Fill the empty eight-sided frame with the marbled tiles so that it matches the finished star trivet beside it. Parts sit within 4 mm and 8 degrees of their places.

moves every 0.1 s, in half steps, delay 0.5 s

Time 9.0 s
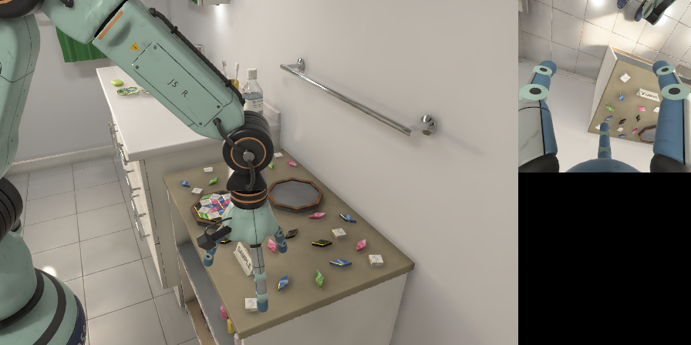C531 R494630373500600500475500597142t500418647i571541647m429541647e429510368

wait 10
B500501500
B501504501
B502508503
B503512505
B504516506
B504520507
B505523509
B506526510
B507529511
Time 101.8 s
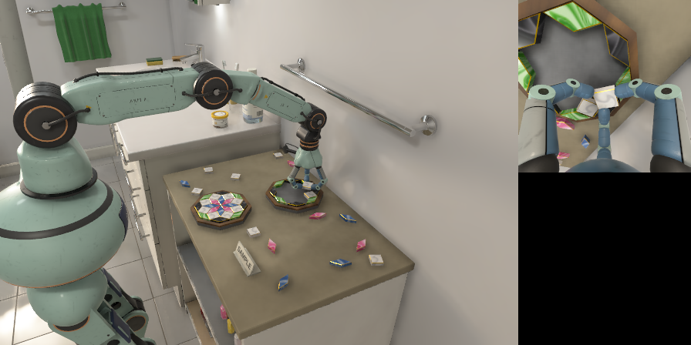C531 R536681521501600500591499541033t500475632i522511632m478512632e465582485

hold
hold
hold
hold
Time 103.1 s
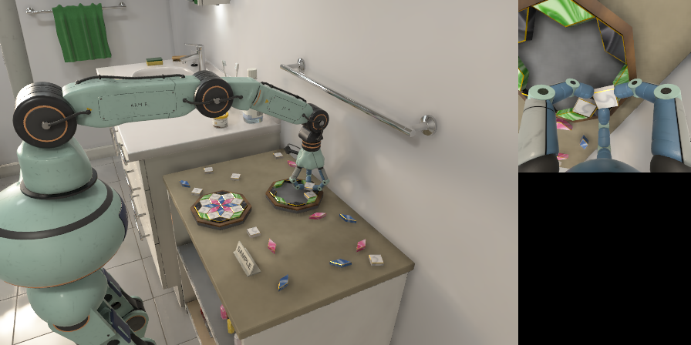C531 R537682521500600500592499540033t500474632i522511632m478511632e465587485

R497492497t500496500i504502500m497502500
R491484495t500497500i503502500m497502500
R478474488t500499500i502502500
R464468483499500501500i501502501m499502501
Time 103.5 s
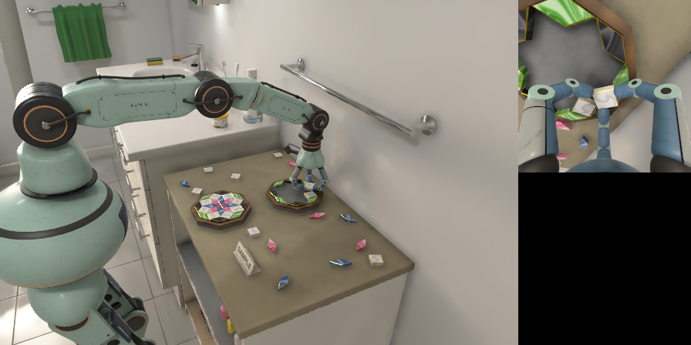C531 R538682521500600500592499540034t500474632i522510632m478511632e465588485

R467470486
R481476491
R493488496i500501500
hold
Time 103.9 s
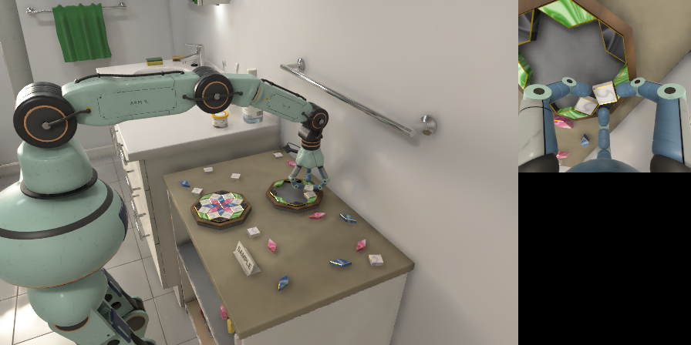C531 R536679521501600500592499540042t500470632i525513632m474513632e465578485

hold
hold
hold
B500503500
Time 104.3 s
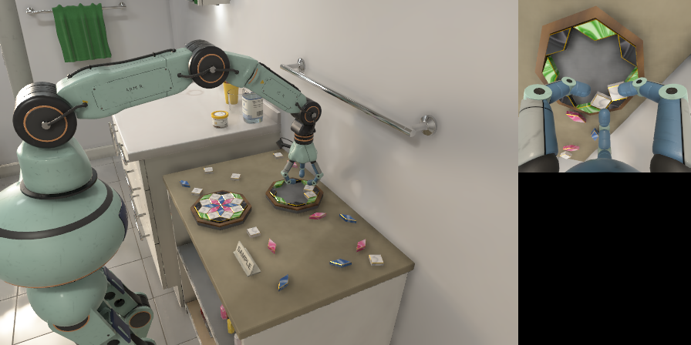C531 R531673518500600500592500540043t500470632i526514633m474515633e464567484

B500509500
B500515500
B501521500
B501525500
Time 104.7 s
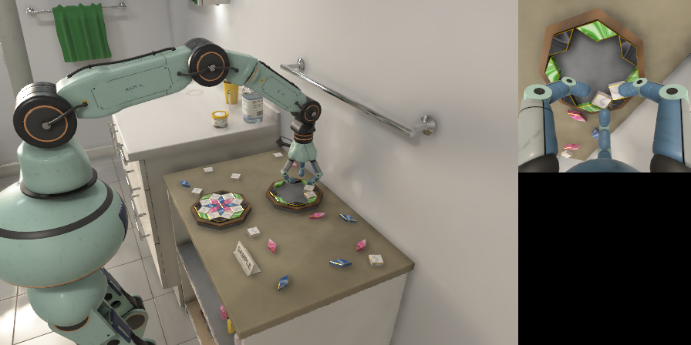C531 R530673518500600500592500540044t500470632i526515633m474515633e464567484

B501529500
B501532500
B501534500
B501534500
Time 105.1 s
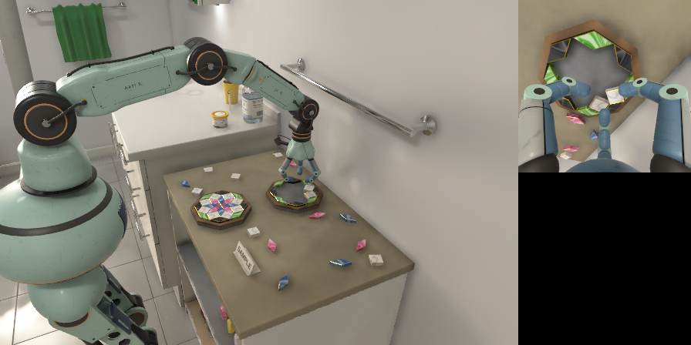C531 R528673523500600500592500540044t500470632i526515633m474515633e461567490

B501534499
B501533499
B500531500
B500528500
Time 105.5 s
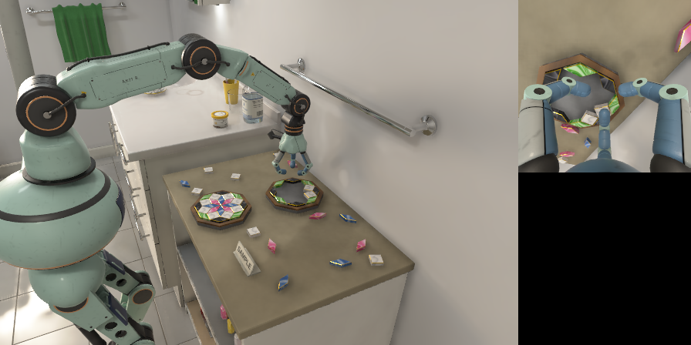C531 R522674536500600500592500540044t500470632i526515633m474515633e455567502

B501524500
B501519500
B500513500
R501500499 B500507500
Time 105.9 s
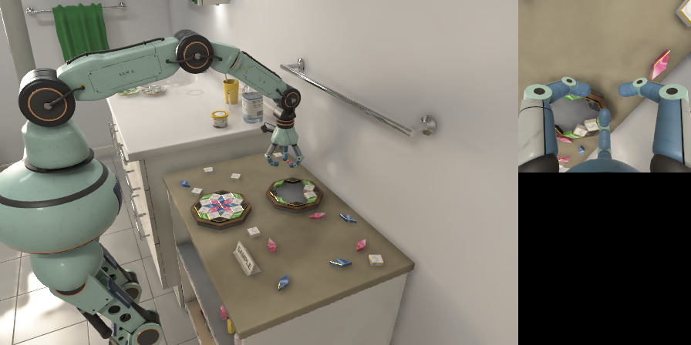C531 R516674549500600500592500540044t500470632i526515633m474515633e449567515

hold
hold
hold
hold
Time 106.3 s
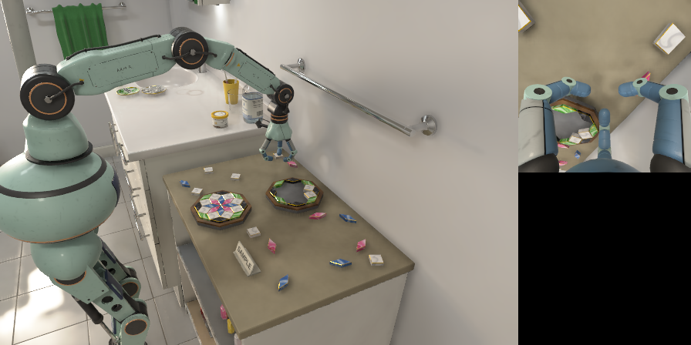C531 R512674557500600500592500540044t500470632i526515633m474515633e446567523

hold
R502502513501496499500
R504506528501492496500
R504510555502488491500
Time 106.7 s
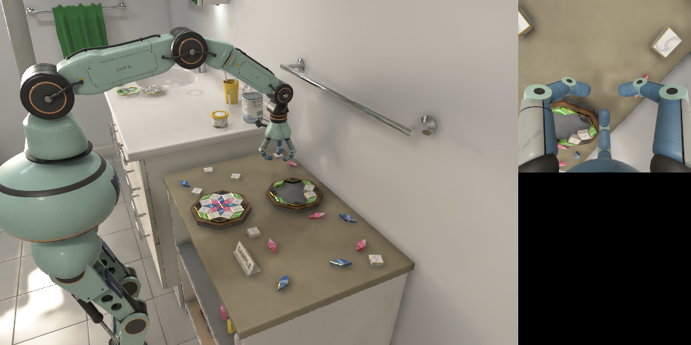C531 R512674557500600500592500540044t500470632i526515633m474515633e445567524

R503512581505482488500
R501512595505478488500
R504510598508478488500
R504514576507482490500
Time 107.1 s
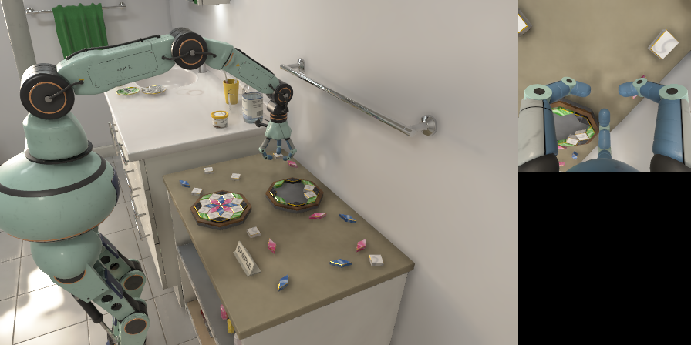C531 R513674560501600500591499542044t500470632i526515633m474515633e445569525

R504520547504488493500
R502524521504494496500
R503524506
R501518501
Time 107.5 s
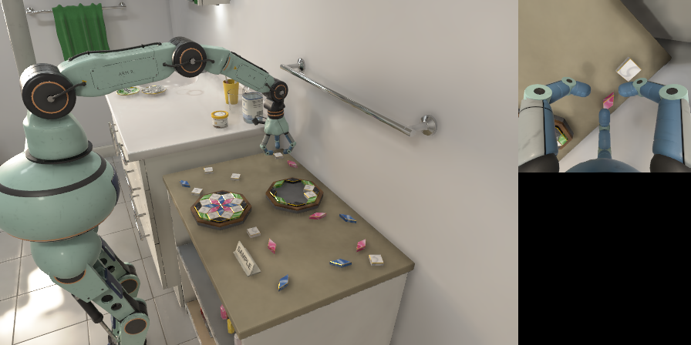C531 R513677580509599505583490555044t500470632i526515633m474515633e442579533

R501514501
R501508501
hold
hold
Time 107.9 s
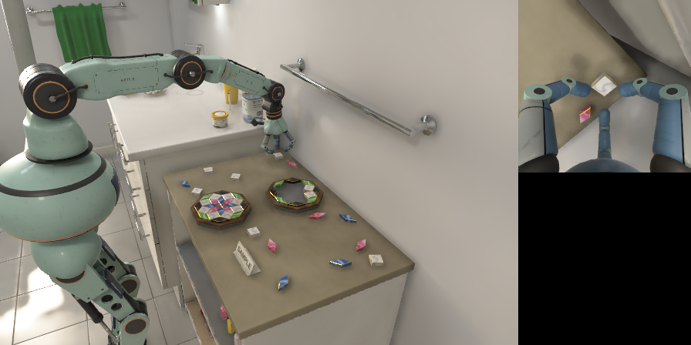C531 R514681586512599508579486560044t500470632i526515633m474515633e440587536

hold
hold
hold
hold
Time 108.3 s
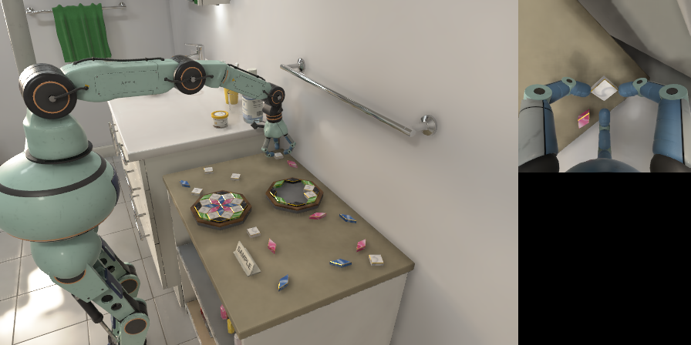C531 R514683587512599508579485559044t500470632i526515633m474515633e440590535

hold
R501506499
R504512498500502500500
R503516500
R500516500
R499512499
R500506500t500501501m501500500
R501504501t500503499i497498498m504498498
R501504501t500501500i499500500m501500500
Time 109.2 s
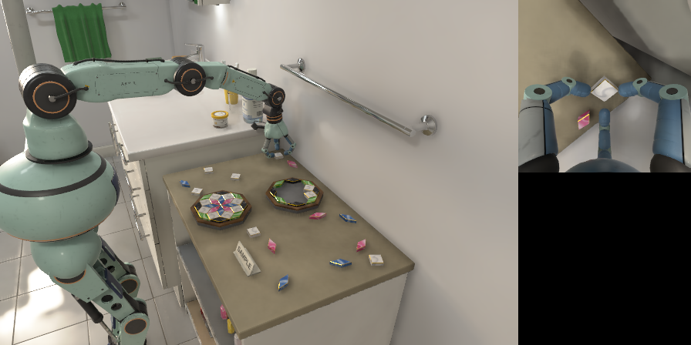C531 R515685586512599508580486559044t500470632i526515633m474515633e440593535

Rt500503499i497498499m503498499
Rt500500501i501500501m500500501
Rt500502500i498499499m503498499
Rt500504501i497498501m503498501
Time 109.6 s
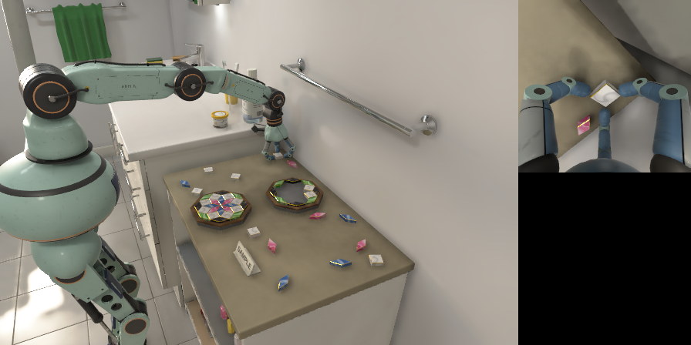C531 R515687586512599508580485559043t500471632i526515632m474515633e440596535

Rm504498501
Rt500501501i499500501m501499501
Rt500500499i498499499m502498498
Rt500503497i495497496m505497496
Rt500505497i493496496m508496495
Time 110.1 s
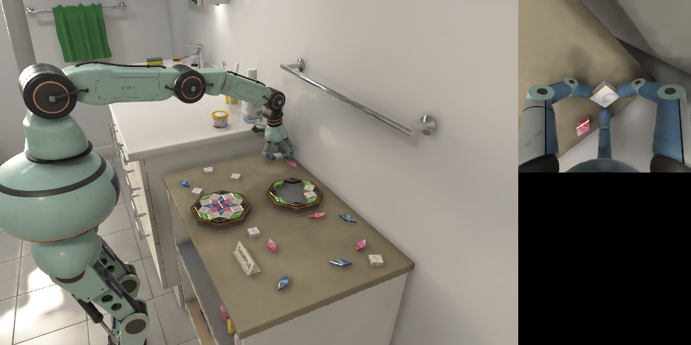C531 R515687586512599508580485559037t500473632i523513632m478513632e440596535

Ri493496496m507496496
hold
hold
R500492500
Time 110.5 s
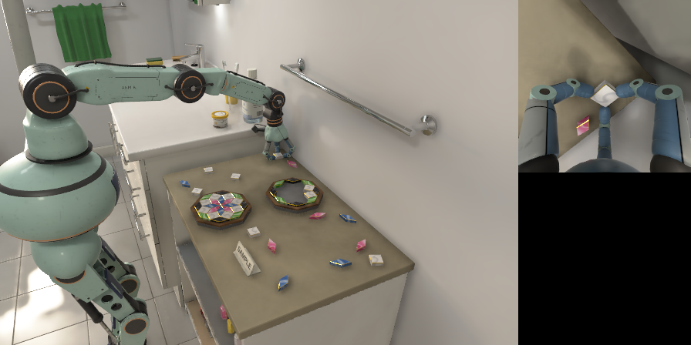C531 R515687586512599508580485559034t500475632i522513632m479512632e440596535

R501482499m506497497
R502468491
R505458480499500501500
R512458454497500503500
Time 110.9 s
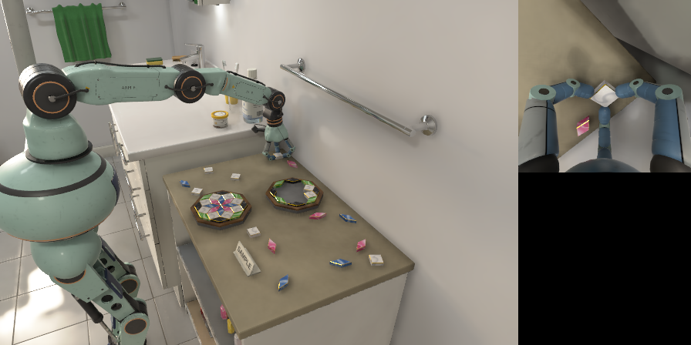C531 R515687586512599508580485559033t500475632i522512632m479512632e440596535

R518466427497500506500
R526476400496498507500
R534486379496498507500
R533494374495498509500
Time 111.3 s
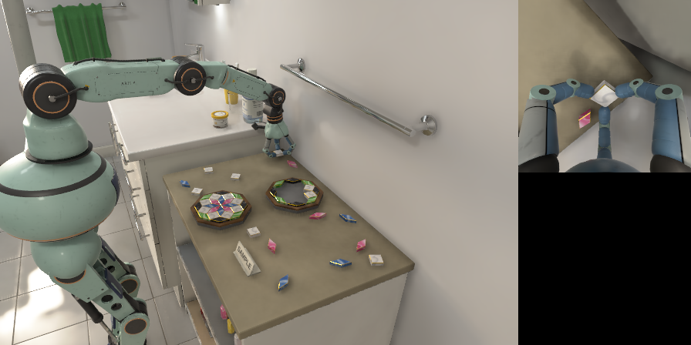C531 R515681584512599508580486559033t500475632i522512632m479512632e441587535

R532498372493498507500
R531504377493498507500
R531508385495498506500
R526514408495498506500
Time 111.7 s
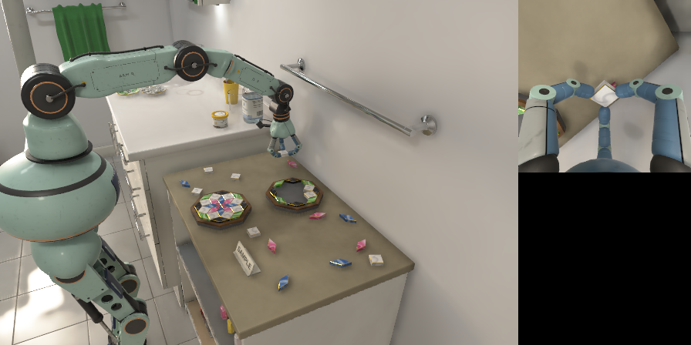C531 R521676563508600506580490560033t500475632i522512632m479512632e446575525

R521514435
R513510468
R506506487
R500506497
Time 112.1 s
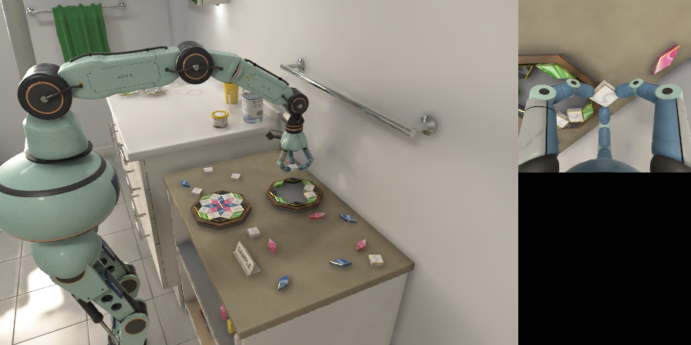C531 R528676536502600502579497561033t500475632i522512632m479512632e452576511

hold
hold
R500502500499500501500
hold
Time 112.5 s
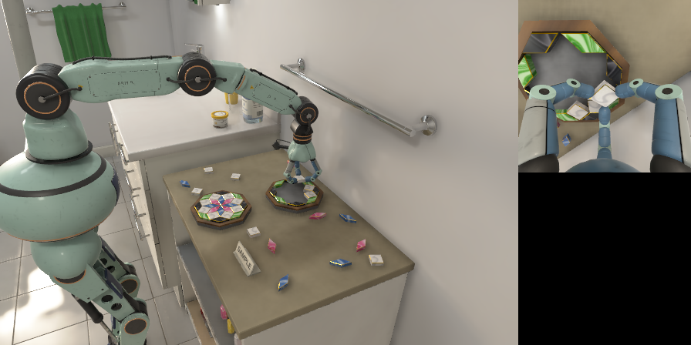C531 R531679527501600501579499562033t500475632i522512632m479512632e454581507

R500500500
hold
R497502500500504500500
R496506499500508500500
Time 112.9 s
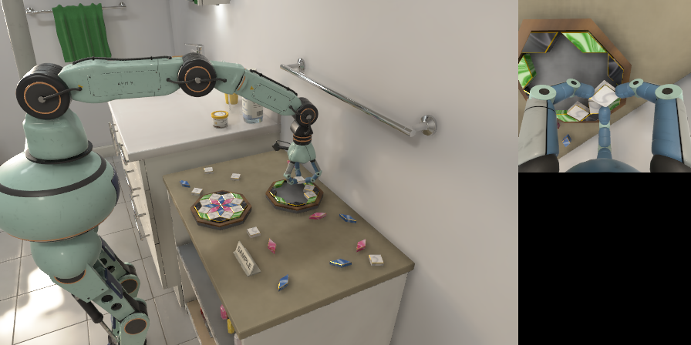C531 R531679527500600500579500562033t500475632i522512632m479512632e454582507

R497506500
R499506501
R499510501
R501510501
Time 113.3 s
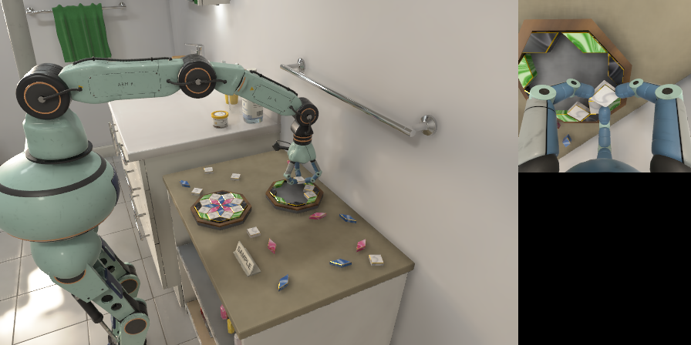C531 R530679527500600500579500561033t500475632i522512632m479512632e454582507

R503504503i492497495m506497498
R504500504
R506500505
R506502508
